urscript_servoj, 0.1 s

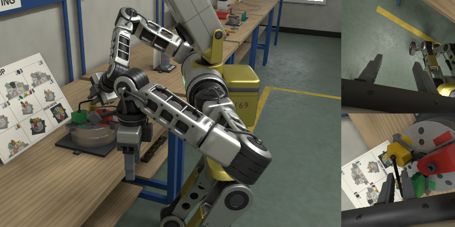R joints 119 13 -114 114 -101 100 53, 438 -116 164, 52 -51 -68, -43 53 -73, 15. L joints 84 99 -53 122 108 -115 19, 260 419 222, 0 0 -100, -13 -99 0, 62. Torso joints 395. Base. Camera 210 1190 725, -4 -90 -43, -100 4 2
servoj([2.0741, 0.2317, -1.9912, 1.9945, -1.7648, 1.7476, 0.9300]) # right
rq_move(220) # right
servoj([1.4601, 1.7303, -0.9312, 2.1216, 1.8823, -2.0050, 0.3309]) # left
rq_move(112) # left
set_torso([0.395])
set_base([0.000, 0.000, 0.0000])

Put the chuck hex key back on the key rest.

servoj([2.1361, 0.0882, -2.1126, 2.0072, -1.7836, 1.7658, 1.0640]) # right
servoj([1.4601, 1.7294, -0.9305, 2.1213, 1.8829, -2.0059, 0.3320]) # left
